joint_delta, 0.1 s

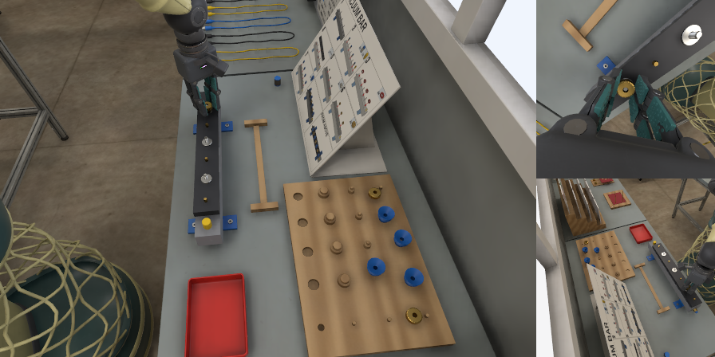R joints 148 -10 12 106 3 -40 97, 703 -39 104, 0 0 -100, -99 -11 0, 24. Torso joints 530. Camera 485 -692 668, 31 52 -80, 84 -54 -3

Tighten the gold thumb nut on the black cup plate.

R496508507496483494470511
